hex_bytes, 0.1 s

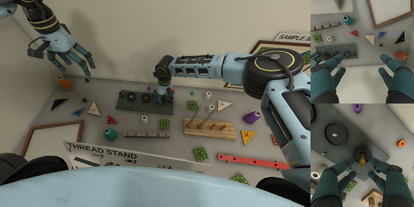R 42 555 369, 0 100 0, 85 0 53, 28, tips 18 -22 131, 19 22 131, -19 22 131, -19 -22 131. L -281 307 338, 1 100 0, -98 1 21, 80, tips 18 48 131, 19 -48 131, -19 -49 131, -19 48 131. Base. Head 5 59. Camera 620, 0 86 51, 100 0 0

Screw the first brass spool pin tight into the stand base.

80381F800804802631C02800800800800800800800800800800800800800800800800800800467800800800800800800800800800800800800800800800800800
